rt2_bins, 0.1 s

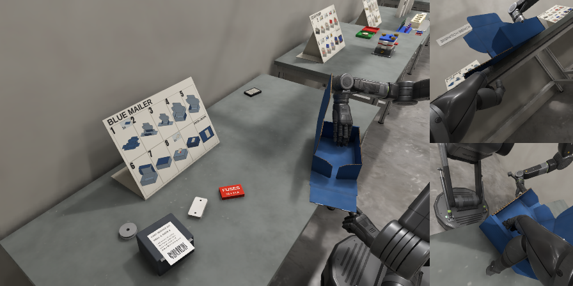R 407 -122 810, 5 -8 -100, -61 79 -9, 96, tips 15 -12 123, 21 105 124, 4 106 125, -12 107 122, -28 101 104. L 239 214 681, 65 -29 -70, -65 26 -71, 0, tips 32 -78 95, 27 -145 95, 5 -40 64, -9 -38 59, -22 -38 55. Base. Camera 198 1049 1550, 48 -64 -60, -79 -61 1

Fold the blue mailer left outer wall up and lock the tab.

0 128 128 130 130 128 126 0 128 128 128 128 128 128 128 128 128 128 128 128 128 128 128 128 128 128 128 128 128 255 128 128 128 128 128 128 128 128 128 128 128 128 128 128 128 128 128 128
